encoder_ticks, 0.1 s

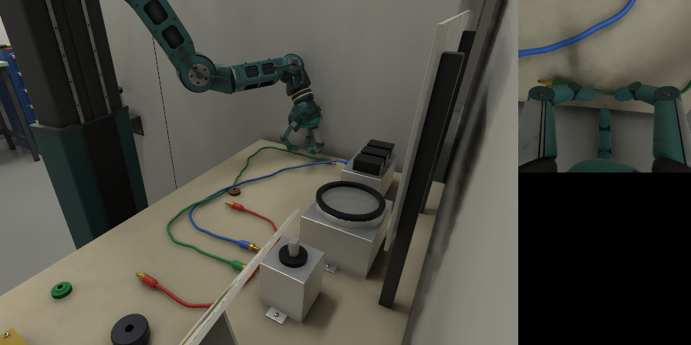R joints -44 22 73 -35 -82 -101, 443 279 25, 0 10 -99, -85 52 6, 31, tips 0 -24 137, 21 12 137, -21 12 137. Torso joints 841. Base. Camera 669 -585 429, -35 80 -48, 92 40 -1
1547,2293,2884,1652,1116,894,31,0,-24,137,21,12,137,-21,12,137,841,0,0,2048

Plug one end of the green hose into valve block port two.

1547,2291,2875,1651,1129,903,31,0,-24,137,20,11,137,-21,12,137,841,0,0,2048
